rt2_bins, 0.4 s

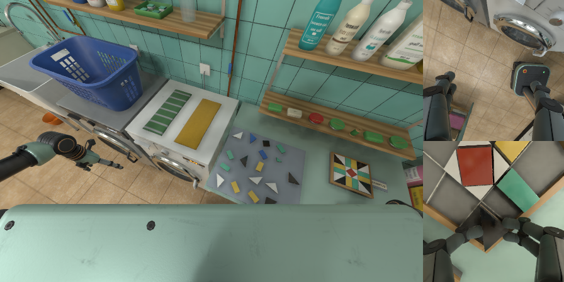R 144 -665 20, 0 0 -100, -58 81 0, 28, tips 0 -24 129, 12 21 130, -12 22 130. L 345 511 158, 0 0 -100, 0 -100 0, 126, tips 0 75 145, 12 -74 147, -12 -74 147. Base. Camera 118 0 801, 50 0 -87, 0 -100 0

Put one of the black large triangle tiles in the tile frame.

0 128 128 128 128 128 128 198 128 125 129 128 130 129 128 130 129 128 128 128 128 128 128 0 128 128 128 128 128 128 128 128 128 128 128 128
